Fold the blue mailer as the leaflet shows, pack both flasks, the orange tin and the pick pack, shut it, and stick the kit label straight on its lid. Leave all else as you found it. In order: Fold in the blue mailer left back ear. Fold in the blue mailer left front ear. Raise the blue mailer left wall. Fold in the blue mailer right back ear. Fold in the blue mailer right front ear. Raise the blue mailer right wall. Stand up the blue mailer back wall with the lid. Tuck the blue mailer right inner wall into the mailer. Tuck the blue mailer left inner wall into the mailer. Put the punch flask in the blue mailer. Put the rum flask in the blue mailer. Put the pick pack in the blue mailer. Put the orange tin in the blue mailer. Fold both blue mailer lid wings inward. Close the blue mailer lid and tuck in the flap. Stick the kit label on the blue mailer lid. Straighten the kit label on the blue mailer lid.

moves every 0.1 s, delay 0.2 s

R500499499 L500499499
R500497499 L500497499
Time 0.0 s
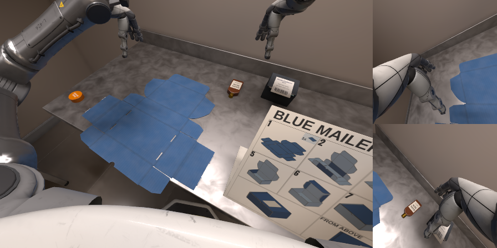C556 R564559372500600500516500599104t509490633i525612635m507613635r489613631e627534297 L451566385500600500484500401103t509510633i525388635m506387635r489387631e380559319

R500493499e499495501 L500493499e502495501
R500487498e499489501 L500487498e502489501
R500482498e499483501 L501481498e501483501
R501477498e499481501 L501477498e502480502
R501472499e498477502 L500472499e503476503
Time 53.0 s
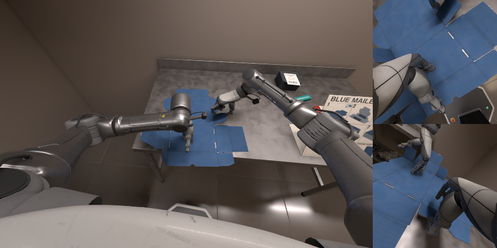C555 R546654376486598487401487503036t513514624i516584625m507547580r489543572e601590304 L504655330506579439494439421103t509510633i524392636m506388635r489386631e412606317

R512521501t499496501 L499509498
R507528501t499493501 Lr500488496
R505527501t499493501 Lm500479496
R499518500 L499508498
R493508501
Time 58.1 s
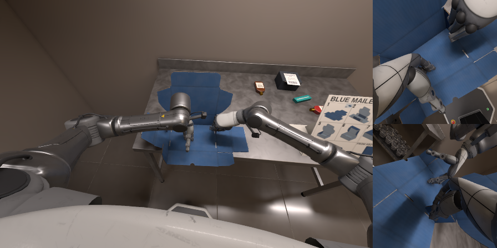C555 R539655351486595526401487497000t519544620i520558621m507548569r489546562e625601275 L504655331507579439492440420103t509510633i524391636m506388635r489387631e412606317

R504492535t500499500i499500500r500500501
R504498531i499501500
R502500520499500500500t500499500i500502501 L498511495
R498485498496500500500i500502501
R495469478493500500500t500497500i500503500 L498510493r500498500
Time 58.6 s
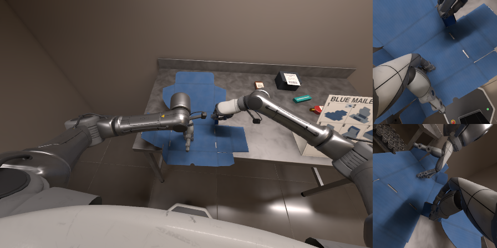C555 R541649365486596526401487497000t518542620i520559621m507549569r489546562e622596284 L504655331507579439492440420103t509510633i524391636m506389635r489387631e412606317

R498470464492500500500t499492501i499508501m500499504r500499503 Lm500479497
R504482458491500500500t498488501i498511501m500499507r500498505 Lm500479497r499498500
R512497456490500500500t498486502i498513502m500498508r500499506 Lr499498500
R516508456490500501500t498486501i498513501m500500506r500499505 Lm499479496
R518514455490500501500t497487502i498512502m500500504r500499504
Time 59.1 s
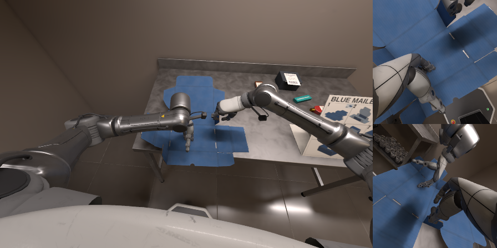C555 R541639353486598515401486499006t517535621i519567622m507548572r489545565e627591281 L504655331507579439492440420103t509510633i524391636m506389635r489387631e412606317

R518515455490500500500t498490502i499509502m500500503r500499503
R516519456489500500500 Lm500479496
R514524458489500500500
R512528460490499500500
R510529465491499500500 Lm500479496
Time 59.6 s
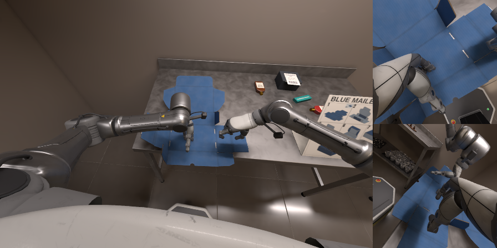C555 R550645330486599499401486502032t514518624i516584625m507547580r489544571e637590267 L504655331507579439492440420103t509510633i524391636m506388635r489387631e412606317

R506519478494500500500
R502507492 L498510495
Lr499499500
hold
hold
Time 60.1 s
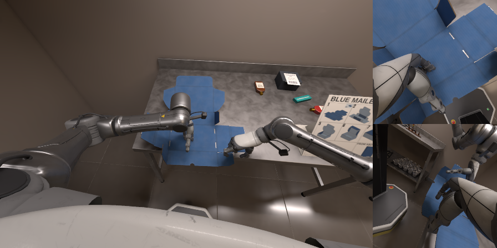C555 R554656315485598487401486503033t514517624i516585625m507547580r489544571e640592258 L504655331506579439492440420103t509510633i524391636m506388635r489387631e412606317

hold
R498500501 Lm501478496
hold
Lr498499500
hold
hold
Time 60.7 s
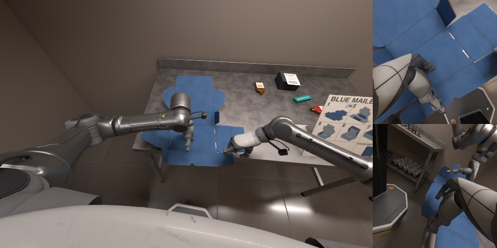C555 R554656315486598487401486503033t514517624i516585625m507547580r489544571e639592258 L504655331507579439492440421103t509510633i524391636m506388635r489387631e412606317

R496513500500501500500 Lm501478495
R494526500500502500500
R494527499500502500500e492513500
R495520499 Lr499499499
R492511500
R489504500
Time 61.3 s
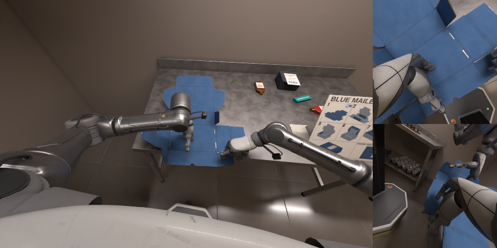C555 R552665315485598487401486505033t514517624i516585625m507547580r489544571e637597258 L504655331506579439493440421103t509510633i524391636m506388635r488387631e412606317

R490498501 Lr499499500
R493497500 Lm501478496
Rt501504500
R497499500t501506500
R498498500t501508500 Lm501479496r500499500
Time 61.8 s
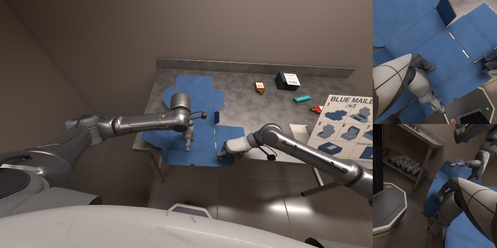C555 R549666315485598487401486505038t513512624i516585625m507547580r489544571e635599259 L504655331507579439493440421103t509510633i524391636m506388635r488386631e412606317

R498497500
R497494500t502509499
R497491500t502509499 Lr500499501
R496486500
R494483500t502510499
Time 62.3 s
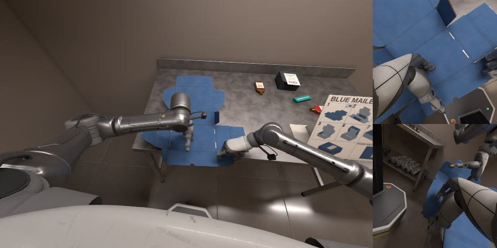C555 R548665315485598487401486505036t513513625i516585625m507547580r489544571e635599259 L504655331506579439493440421103t509510633i524391636m506388635r488387631e412606317

R491482500t502511499 Lm501479496
R489483500
R487484501t502512498 Lm501480496
R488486501
R500490500t502512498 Lr501500500
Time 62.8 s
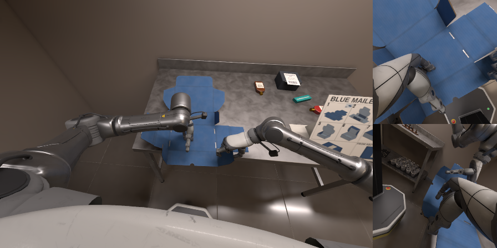C555 R546656315486598487401486505035t514514624i516585625m507547580r489544571e636596261 L504655331506579439493440421103t509510633i524391636m507388635r488386632e412606317

R514497499
R517510499
R512521500t500499501
R507528501t499493502 Lr499500500
R504527501t499492502 Lm500480497
